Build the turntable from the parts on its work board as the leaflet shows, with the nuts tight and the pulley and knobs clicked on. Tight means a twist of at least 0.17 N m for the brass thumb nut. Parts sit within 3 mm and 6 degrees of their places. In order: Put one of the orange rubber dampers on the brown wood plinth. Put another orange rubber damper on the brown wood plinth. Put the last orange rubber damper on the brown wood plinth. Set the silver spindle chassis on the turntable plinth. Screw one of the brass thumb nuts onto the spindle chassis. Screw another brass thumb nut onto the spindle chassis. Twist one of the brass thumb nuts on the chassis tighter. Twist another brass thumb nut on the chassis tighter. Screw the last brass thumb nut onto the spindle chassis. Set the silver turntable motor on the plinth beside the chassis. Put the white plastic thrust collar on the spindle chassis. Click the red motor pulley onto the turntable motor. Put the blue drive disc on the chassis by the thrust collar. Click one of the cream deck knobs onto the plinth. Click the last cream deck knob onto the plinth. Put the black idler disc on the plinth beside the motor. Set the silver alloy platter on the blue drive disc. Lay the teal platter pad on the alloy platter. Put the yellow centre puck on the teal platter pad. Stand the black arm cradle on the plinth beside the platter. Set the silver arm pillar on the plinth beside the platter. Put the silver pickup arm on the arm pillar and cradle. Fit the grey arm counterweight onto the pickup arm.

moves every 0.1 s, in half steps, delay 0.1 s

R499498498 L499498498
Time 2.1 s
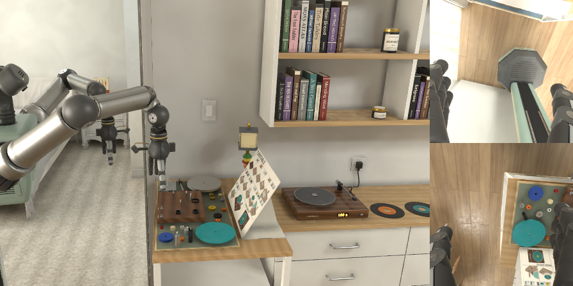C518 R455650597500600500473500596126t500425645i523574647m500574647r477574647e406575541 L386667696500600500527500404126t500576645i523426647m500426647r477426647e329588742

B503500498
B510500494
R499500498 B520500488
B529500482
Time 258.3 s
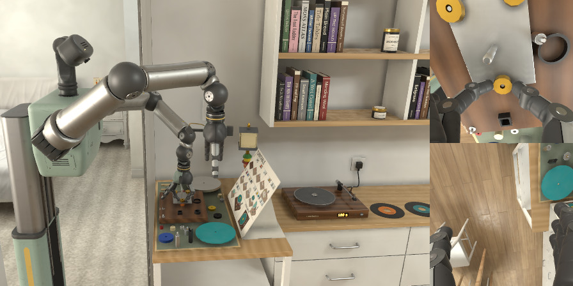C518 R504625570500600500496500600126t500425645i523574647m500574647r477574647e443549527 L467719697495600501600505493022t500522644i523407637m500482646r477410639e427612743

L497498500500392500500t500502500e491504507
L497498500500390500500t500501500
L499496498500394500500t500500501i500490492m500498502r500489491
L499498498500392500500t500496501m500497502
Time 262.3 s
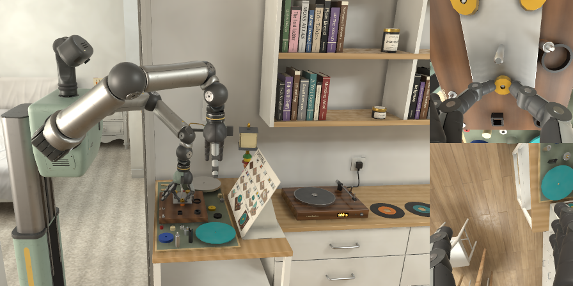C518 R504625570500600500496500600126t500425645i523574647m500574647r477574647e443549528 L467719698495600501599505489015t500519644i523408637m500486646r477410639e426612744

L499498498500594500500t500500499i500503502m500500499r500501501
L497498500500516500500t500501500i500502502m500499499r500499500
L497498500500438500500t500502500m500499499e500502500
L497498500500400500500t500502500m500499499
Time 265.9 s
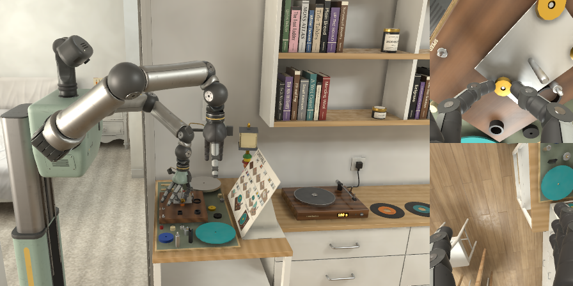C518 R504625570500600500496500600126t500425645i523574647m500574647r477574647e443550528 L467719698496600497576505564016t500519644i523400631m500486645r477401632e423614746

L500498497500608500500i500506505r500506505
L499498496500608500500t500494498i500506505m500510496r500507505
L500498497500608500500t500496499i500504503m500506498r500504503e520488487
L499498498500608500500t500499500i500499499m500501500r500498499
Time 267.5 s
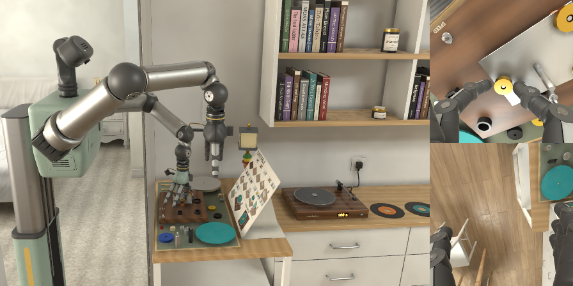C518 R504625570500600500496500600126t500425645i523574647m500574647r477574647e443550528 L467719697498600496543505590026t500524645i523398630m500480646r477400632e422615747

L499500498500562500500t500489497i500507505m500516495r500506505
L499498498500602500500t500499501i500498498m500498502r500497498e521486488
L499496498500608500500t500500501i500497497m500498501r500497497
L499498498500608500500t500497499i500499500m500504499r500500499
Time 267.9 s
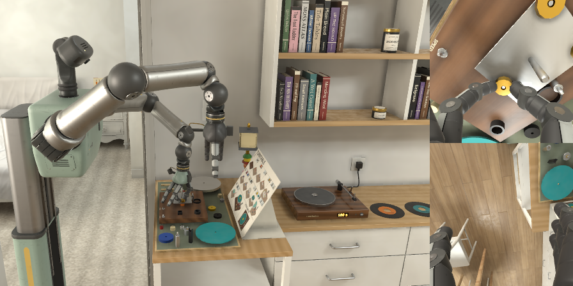C518 R504625570500600500496500600126t500425645i523574647m500574647r477574647e443550528 L467719698496600497577505564016t500520644i523401632m500486645r477401632e423614746

L498500497500608500500t500495498i500506505m500508497r500506505
L499500498500610500500i500506505m500506498r500506505
L500498500500608500500t500498500i500503502m500501500r500504503
L498498501500608500500t500500501i500498498m500499500r500499498e515486490
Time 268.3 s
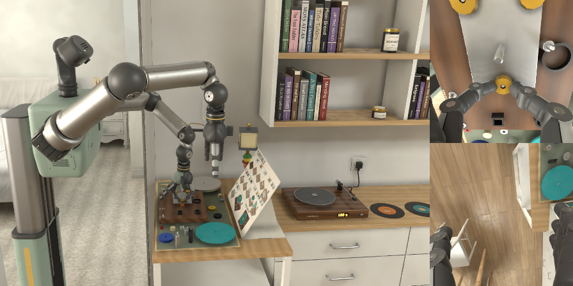C518 R504625570500600500496500600126t500425645i523574647m500574647r477574647e443550528 L467719698495600500599505488013t500519644i523404635m500487645r477405635e426613744

L497498500502594499500t500501500i500495496m500499500r500495496
L497498500502516499500t500502500m500499500
L497500500500436500500t500502500m500498500
L497500500500398500500t500503500m500497500
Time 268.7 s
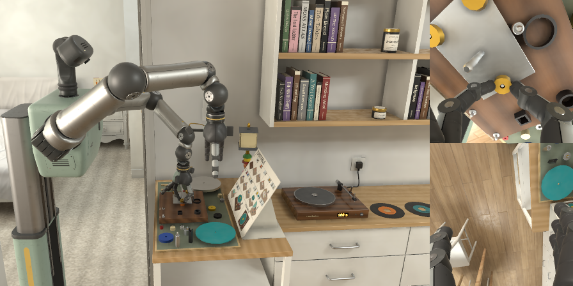C518 R504625570500600500496500600126t500425645i523574647m500574647r477574647e443549528 L467719698496600503589505455017t500520644i523400632m500485645r477401632e428611743

L497498500500392500500t500503500i500499499m500496500r500500499e494510502
L497498500500392500500t500503500r500499499
L499498498500392500500i500499499m500497500
L496498498500392500500
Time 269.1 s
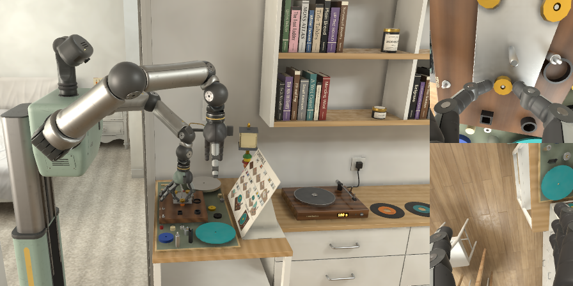C518 R504625570500600500496500600126t500425645i523574647m500574647r477574647e443549527 L467719698495600499594505533025t500524644i523400631m500481645r477400631e425613745

L497498500500394500500t500500501i500498498m500499501r500498498e486508508
L499498498499392498500t500497501m500502501
L498498497500400500500
L496498498500438500500t500498500m500502500r500499500
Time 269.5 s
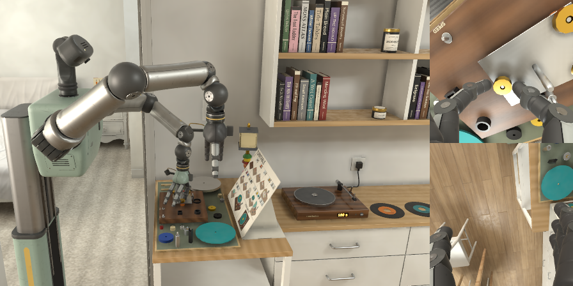C518 R504625570500600500496500600126t500425645i523574647m500574647r477574647e443549528 L467719698498600495542505590025t500523645i523398629m500480646r477398629e422615747

L498500497500476500500t500494498i500503503m500508497r500501501
Lt500498500i500499500m500501500r500500501
Lt500496499i500500501m500504499r500501501
Lt500493498i500504503m500508498r500505504
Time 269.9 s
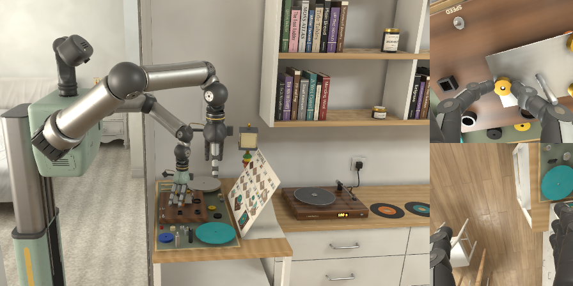C518 R504625570500600500496500600126t500425645i523574647m500574647r477574647e443549528 L467719697499600495524505597018t500520645i523397629m500484646r477398629e420616747

Lt500491497i500507506m500513496r500506505
L497498500500510500500t500494498i500506505m500508497r500506505
L497498500500550500500t500496499i500506505m500504499r500506505e513490494
L499498498500590500500t500498500i500506505m500501500r500506505
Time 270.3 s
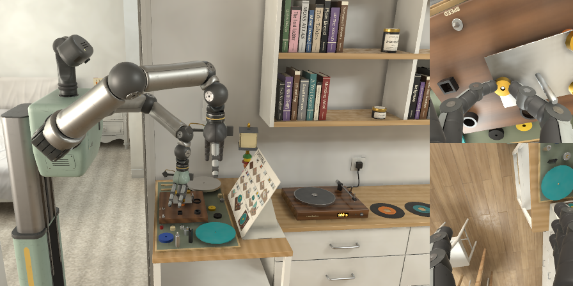C518 R504625570500600500496500600126t500425645i523574647m500574647r477574647e443549528 L467719698498600495531505595013t500518644i523404635m500487645r477404634e420616747

L499498498500606500500i500503502m500500501r500506504
L499498498500606500500t500499500i500499499m500499500r500501500
L496498498500608500500t500499500i500495496m500499500r500497497
L496496498502608499500i500493494r500496497e520484489
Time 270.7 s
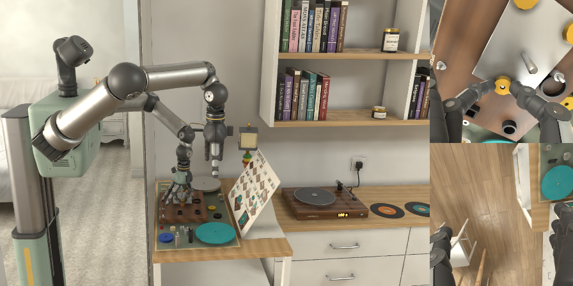C518 R504625570500600500496500600126t500425645i523574647m500574647r477574647e443550528 L467719698495600498589505545015t500519644i523409639m500485646r477409638e424614745

L496496498502608499500i500493494r500496497
L499498498500608500500i500492494r500497498
L499498498500608500500t500500499m500498501r500496497
L498498497500588500500t500502500m500495501r500494496
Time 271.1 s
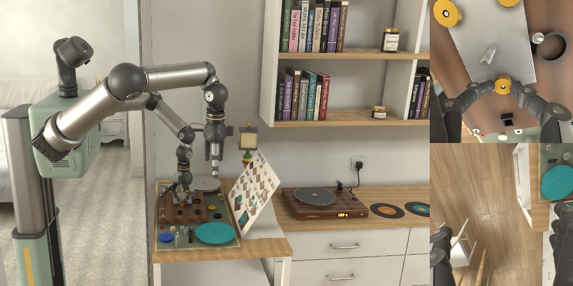C518 R504625570500600500497500600126t500425645i523574647m500574647r477574647e443550528 L467719698495600502594505466017t500520645i523405635m500484646r477404635e427611744

L499498498500508500500t500504500i500493494m500494501r500494495
L499498498500432500500t500504500i500496496m500495500
L500498500500398500500i500496497e496508501
L500498500500392500500t500502500
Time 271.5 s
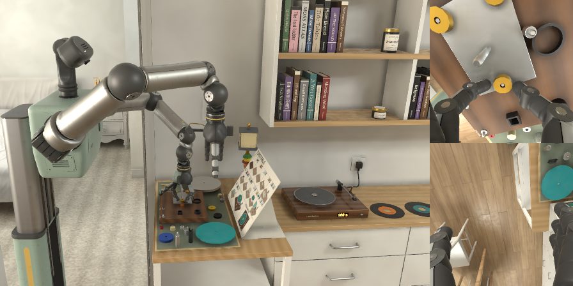C518 R504625570500600500496500600126t500425645i523574647m500574647r477574647e443550528 L467719697495600501596505474027t500524645i523399630m500479647r477398630e427612743

L500500500500392497500t500501500
L496500498502392499500
L496498498500392500500e489510506
L497498500500394500500t500498500m500502500
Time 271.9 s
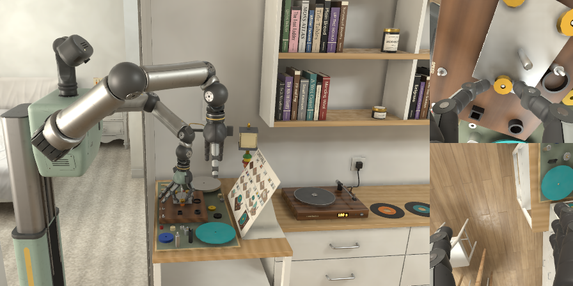C518 R504625570500600500496500600126t500425645i523574647m500574647r477574647e443549528 L467719697496600498585505553029t500524645i523398629m500478646r477398629e424614745

L500498500500392500500m500501500
L500498500500412500500t500497499i500501501m500505498r500501501
L499498498499490498500t500499500i500499500m500501500r500499500e503494500
L498498497499568498500
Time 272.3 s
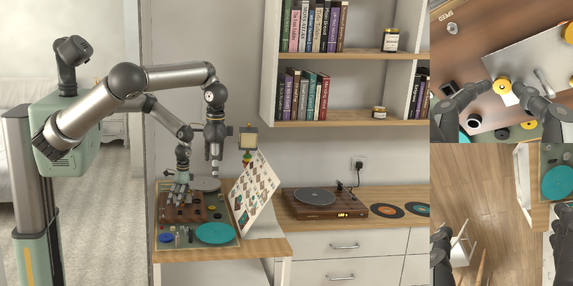C518 R504625570500600500496500600126t500425645i523574647m500574647r477574647e443549528 L467719698498600496535505594024t500523644i523398629m500481646r477398629e421616747

L498498497500602500500t500497499i500501501m500504499r500501501
L498498497501610502500t500492498i500504504m500511497r500504504
L499498498500610500500t500490497i500507506m500515495r500507506
L499498498500608500500t500491497i500508506r500508506
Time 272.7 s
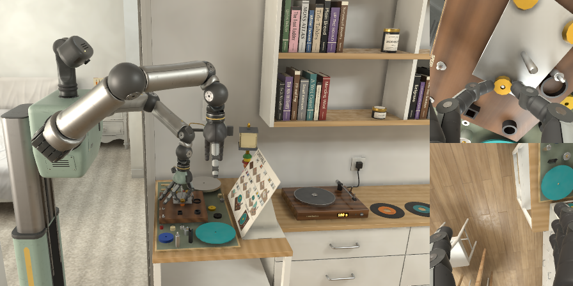C518 R504625570500600500497500600126t500425645i523574647m500574647r477574647e443550528 L467719698495600498589505545019t500521644i523399631m500484645r477400631e424614745

L496498498500606500500t500490497i500507505m500513495r500507506e518488488
L496498498500608500500t500493498i500503502m500509497r500503503
L496498498500610500500t500498499i500497498m500502499r500497498
L496496498502588499500t500501500m500499500r500496497
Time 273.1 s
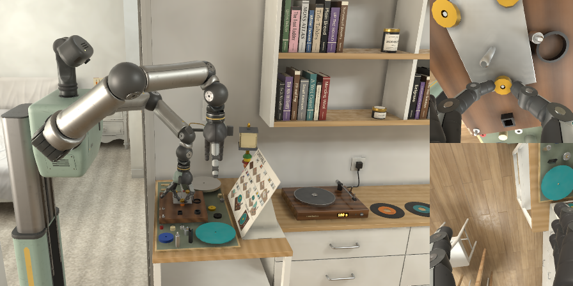C518 R504625570500600500496500600126t500425645i523574647m500574647r477574647e443550528 L467719698495600501594505467016t500520644i523407637m500486645r477406637e427612744

L498496497502510499500i500496497r500496497
L498498497500432500500t500501500m500498500e500502500
L496498498500396500500t500501500
L497498500500392500500t500501500m500499500
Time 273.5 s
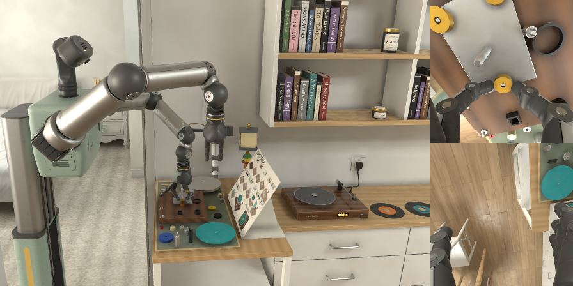C518 R504625570500600500496500600126t500425645i523574647m500574647r477574647e443550528 L467719697495600501596505474022t500522644i523402633m500482645r477402634e427611743

L497500500500390500500t500501500
L497500500500392500500
L499498498500392500500e489508506
L499498498500392500500t500501500i500496496m500499501r500495496
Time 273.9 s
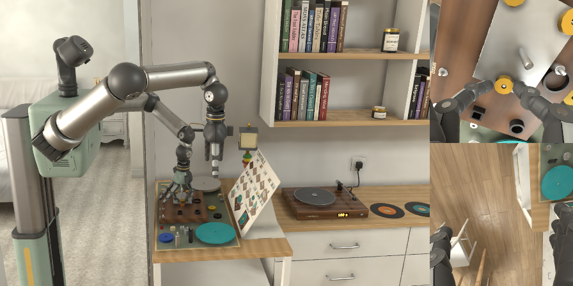C518 R504625570500600500496500600126t500425645i523574647m500574647r477574647e443550528 L467719697496600497585505552024t500524644i523402633m500482645r477402633e424614745

L499498498500390500500t500499500m500500501
L499498498500404500500t500495499i500500499m500506499r500498498
L499498498500442500500t500491498i500506505m500512496r500503502
L498498497500480500500t500489497i500506505m500514495r500506505
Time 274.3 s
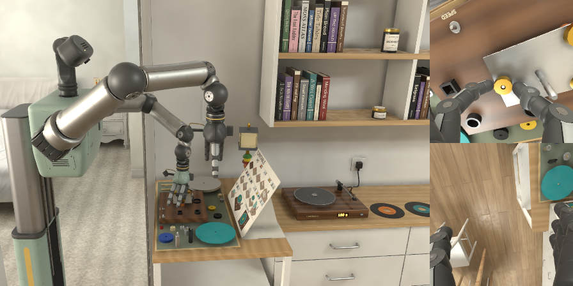C518 R504625570500600500496500600126t500425645i523574647m500574647r477574647e443550528 L467719697498600495528505596021t500523644i523400631m500484645r477401632e421616747

Lt500489497i500506505m500513495r500506505
Li500507505r500504503
Li500507504r500504503
Li500507504
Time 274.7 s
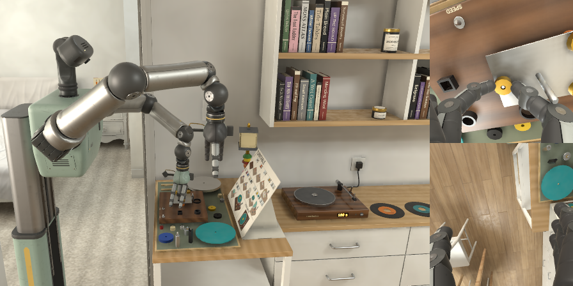C518 R504625570500600500496500600126t500425645i523574647m500574647r477574647e443550528 L467719697498600495525505597018t500521644i523408637m500485645r477408638e421616747

L498498497500524500500i500507504
L497498500500560500500i500507504e515488493
L497498500500582500500
L499498498502588499500i500506503m500512496r500501500
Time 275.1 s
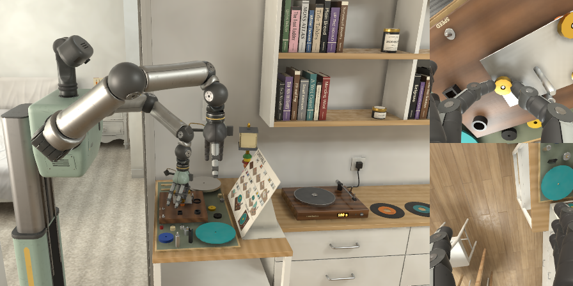C518 R504625570500600500496500600126t500425645i523574647m500574647r477574647e443550528 L467719697497600496552505586018t500521644i523416642m500485645r477410640e422615747

L499498498500588500500t500496499i500501500m500506498
L499498498500588500500t500501500i500497498m500501500r500499500
L499498498500544500500m500499500r500500501
L498498497500472500500t500501500r500502501
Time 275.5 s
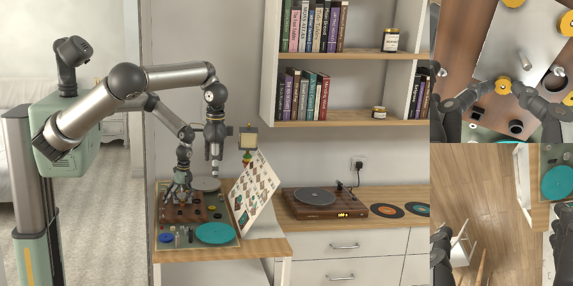C518 R504625570500600500496500600126t500425645i523574647m500574647r477574647e443550528 L467719698495600498592505539018t500522644i523418642m500485645r477411640e424614745

L499498498500424500500t500502500m500498500r500499500
L497498500500410500500i500493496m500498501r500496498e491506505
L497498500502410499500t500496499i500483489m500505499r500484488
L497498500502412499500t500491498i500489494m500511497r500489491
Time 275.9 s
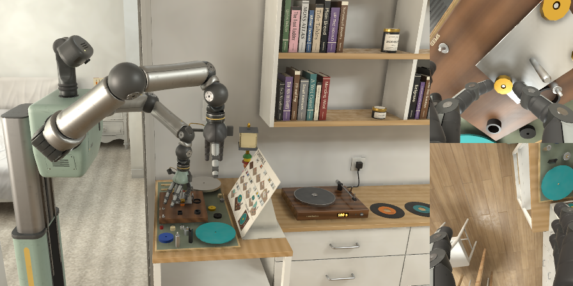C518 R504625570500600500496500600126t500425645i523574647m500574647r477574647e443550528 L467719697497600496559505581023t500524645i523412640m500482646r477411640e423615746

L499496498499436498500t500489497i500501501m500515494r500498498
L499496498499470498500i500506505r500506504
Lt500491497i500507505m500514495r500507505
L499498498500500500500i500506504m500512496r500507504
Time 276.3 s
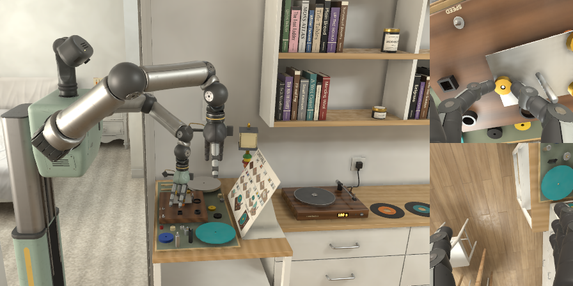C518 R504625570500600500496500600126t500425645i523574647m500574647r477574647e443550528 L467719697499600495524505597018t500521644i523408638m500485645r477406636e420616747

Lt500492498i500504502m500511496r500507504
Lt500493498i500504502m500510496r500507504
Lt500494499i500504502m500509497r500507504
L498500497t500495498i500506503m500508497r500506503
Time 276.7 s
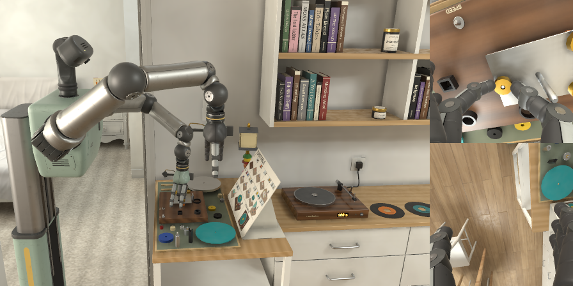C518 R504625570500600500496500600126t500425645i523574647m500574647r477574647e443550528 L467719697499600495525505597018t500521644i523414641m500485646r477414641e420616747

L496506498500502500500t500495499m500507498r500506503
L496508498t500488496i500502501m500517493r500500501
L497506500t500481492m500526486r500498499
Lt500478490i500501500m500531482r500499500
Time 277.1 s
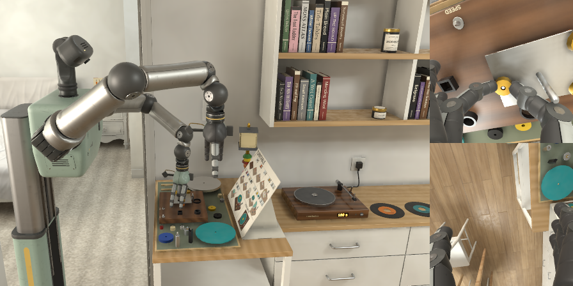C518 R504625570500600500496500600126t500425645i523574647m500574647r477574647e443550528 L467720697499600495525505597012t500518643i523418643m500488644r477418644e420616747

Li500502501r500502501
Lt500479491i500503501r500503501
Lr500503501
Li500502501r500502501
Lr500501501
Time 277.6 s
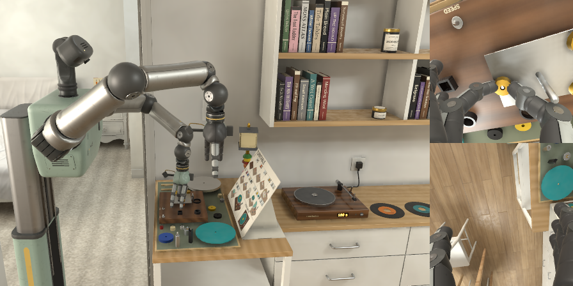C518 R504625570500600500496500600126t500425645i523574647m500574647r477574647e443550528 L467720697499600495525505597010t500517643i523421644m500489644r477421644e421616747

Li500501501
Lm500531482r500501500
hold
hold
hold
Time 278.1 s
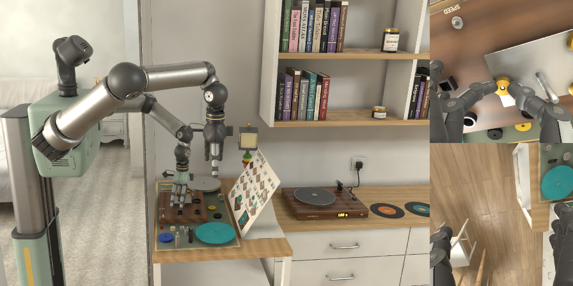C518 R504625570500600500496500600126t500425645i523574647m500574647r477574647e443550528 L467720698499600495526505597010t500517643i523422645m500488644r477422645e421616747

L499504498500528500500
L499504498500554500500e514496492
L497504500500564500500
L497504500500564500500
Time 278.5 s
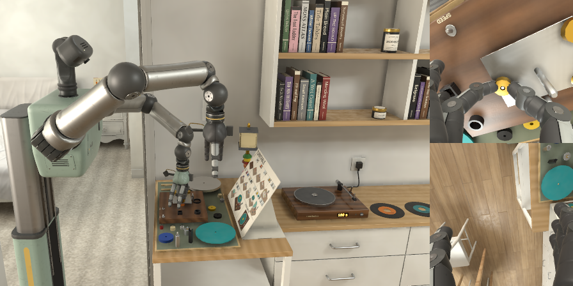C518 R504625570500600500496500600126t500425645i523574647m500574647r477574647e443550528 L467720698498600496544505590010t500517643i523422645m500489644r477422645e422616747

L497504500500564500500
L497504500500566500500
L499504498500564500500e518490491
L499504498500566500500
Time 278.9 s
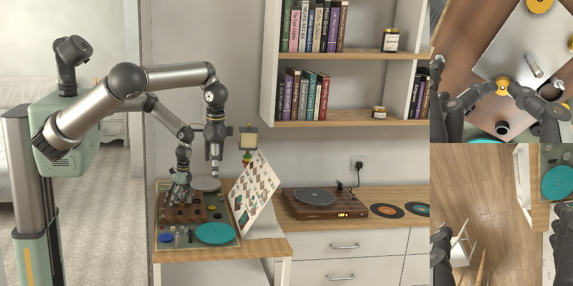C518 R504625570500600500496500600126t500425645i523574647m500574647r477574647e443549528 L467720698497600497581504559010t500517643i523422645m500489644r477422645e423615746

L499504498501564502500
L500504500501560502500
L497504500498538501500
L497504500498514501500
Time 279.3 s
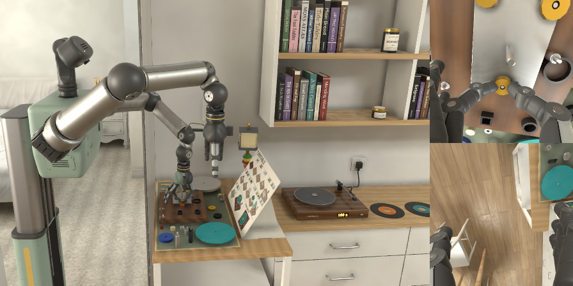C518 R504625570500600500497500600126t500425645i523574647m500574647r477574647e443550528 L467720698495600500599505516010t500516643i523422645m500488644r477422645e426613744

hold
hold
hold
hold
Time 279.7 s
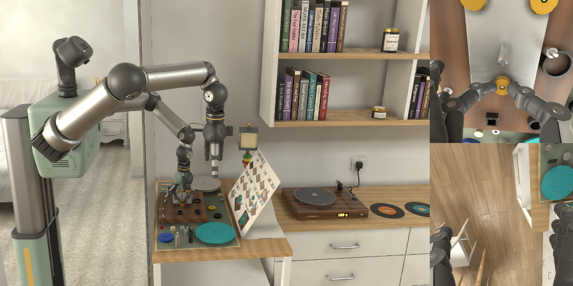C518 R504625570500600500496500600126t500425645i523574647m500574647r477574647e443550528 L467720698495600499599505509010t500516643i523422645m500488645r477422645e426613744

hold
L497504500500526500500
L497504500500550500500
L497504500500538500500
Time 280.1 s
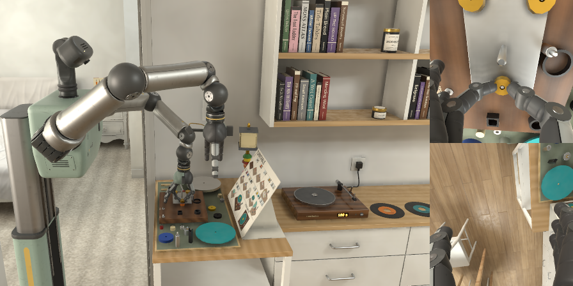C518 R504625570500600500496500600126t500425645i523574647m500574647r477574647e443550528 L467720698495600500600505502010t500516643i523422645m500488645r477422645e426613744

hold
hold
hold
hold
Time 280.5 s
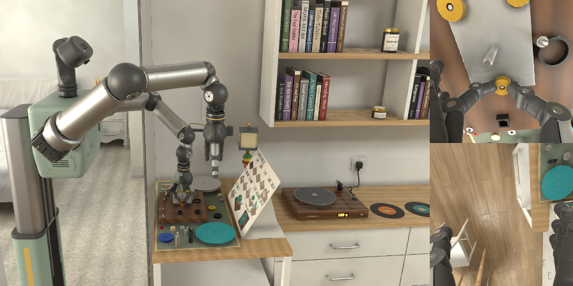C518 R504625570500600500496500600126t500425645i523574647m500574647r477574647e443550528 L467720698495600500599505486010t500516643i523422645m500488645r477422645e426612744

hold
Lt500501501i500476484m500502500r500476485
L497504500500502500500t500492498i500480488m500516494r500480488
L497502500501522502500t500482492i500490494m500528485r500490494
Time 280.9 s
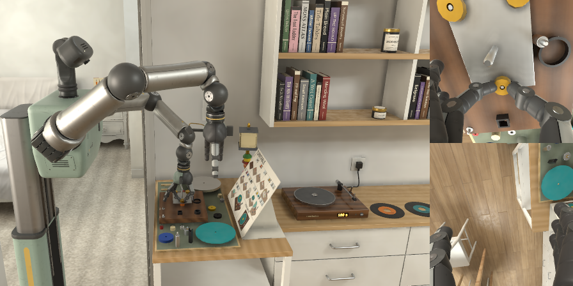C518 R504625570500600500496500600126t500425645i523574647m500574647r477574647e443550528 L467720698495600500599505486011t500517643i523418643m500488645r477417643e426612744

L497502500501546502500t500478490i500506504m500533481r500506504
L499502498500540500500i500507505r500507504
Lt500479491i500507504m500531483r500507504
L499502498500504500500t500480491i500507504m500530483r500507504
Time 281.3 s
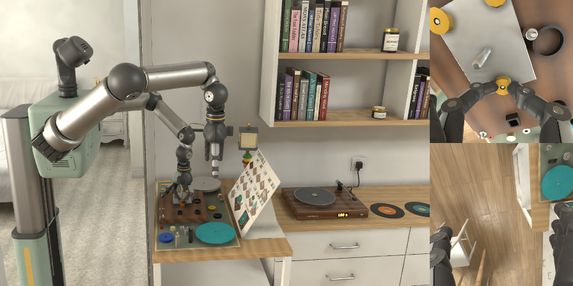C518 R504625570500600500496500600126t500425645i523574647m500574647r477574647e443550528 L467720698495600502593505464010t500517643i523410639m500489645r477410638e427612744

Li500507504r500506503
Lt500481492i500507504m500529484r500506503
Lt500482492i500506503m500528484r500505503
Lt500483493m500528485r500504502
